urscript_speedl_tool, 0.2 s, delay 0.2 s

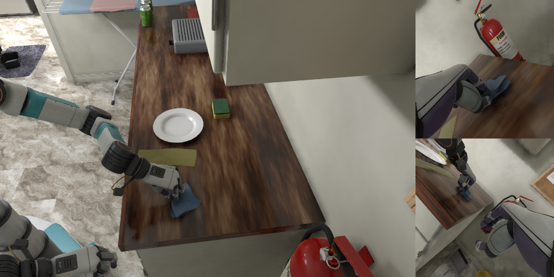R -257 718 249, 28 95 13, 87 -31 39, 32, tips 15 24 122, 23 71 123, 6 71 123, -9 32 78, -18 32 70. L -100 762 475, 27 96 -1, -95 27 14, 0, tips 14 -37 122, 21 -51 120, 6 -52 123, -8 -28 65, -17 -31 57. Camera 785, 0 72 69, 100 0 0

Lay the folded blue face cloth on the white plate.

speedl(in_tool([0.000, 0.000, 0.000, 0.00, 0.00, 0.00]), a=5) # right
rq_move(166) # right
set_thumb([0.000, 0.000, 0.000]) # right
set_index([0.000, 0.000, 0.000]) # right
set_middle([0.000, 0.000, 0.000]) # right
set_ring([0.000, 0.000, 0.000]) # right
set_little([0.000, 0.000, 0.000]) # right
speedl(in_tool([-0.024, -0.063, -0.113, -0.05, 0.01, -0.04]), a=5) # left
rq_move(255) # left
set_thumb([0.000, 0.000, 0.000]) # left
set_index([0.000, 0.000, 0.000]) # left
set_middle([0.000, 0.000, 0.000]) # left
set_ring([0.000, 0.000, 0.000]) # left
set_little([0.000, 0.000, 0.000]) # left
